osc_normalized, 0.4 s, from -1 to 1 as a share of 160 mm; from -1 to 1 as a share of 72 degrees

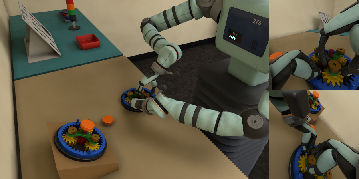R 399 -142 54, -1 0 -100, 98 -17 -1, 29, tips 12 18 104, 18 60 105, 3 60 105. L 440 -136 14, -39 -56 -73, -82 58 -1, 0, tips 17 -34 103, 15 -42 103, 5 -36 56. Base. Camera 765 490 620, -35 -72 -60, -90 44 0

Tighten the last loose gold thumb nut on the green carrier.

[0.002, 0.002, -0.002, 0.000, 0.000, 0.173, 0.16, 0.005, -0.002, 0.006, 0.001, 0.002, 0.007, 0.006, 0.004, 0.001, 0.000, 0.000, 0.000, 0.000, 0.000, 0.000, 1.00, 0.002, -0.021, -0.005, 0.001, 0.020, -0.005, -0.001, -0.001, 0.000, 0.000, 0.000, 0.000]
